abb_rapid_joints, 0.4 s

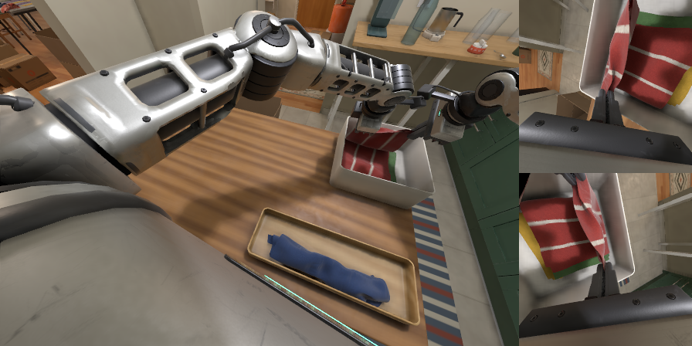R joints 84 28 -88 60 79 -61 -62, 662 -177 994, 42 15 -90, 90 7 43, 2. L joints 93 -8 -116 46 81 -55 -19, 647 -34 981, 53 0 -85, -84 -14 -52, 2. Torso joints 477. Base. Head 29 54. Camera 104 35 1340, 51 28 -81, 48 -88 0
T_ROB_R: MoveAbsJ [83.5,27.6,-87.7,59.5,79.2,-61.0,-62.0], vmax, fine, tool0;
T_ROB_R: g_MoveTo 2.1;
T_ROB_L: MoveAbsJ [92.5,-7.7,-116.2,45.6,81.4,-55.3,-19.2], vmax, fine, tool0;
T_ROB_L: g_MoveTo 2.4;
Set_torso [476.6];
Set_base [0.0,0.0,0.0];
Set_head [28.6,54.3];

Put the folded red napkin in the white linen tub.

T_ROB_R: MoveAbsJ [82.4,26.4,-87.3,56.7,83.9,-68.5,-65.5], vmax, fine, tool0;
T_ROB_R: g_MoveTo 0.0;
T_ROB_L: MoveAbsJ [90.6,-6.8,-113.5,46.4,85.2,-58.3,-22.4], vmax, fine, tool0;
T_ROB_L: g_MoveTo 0.0;
Set_base [0.0,0.1,0.0];
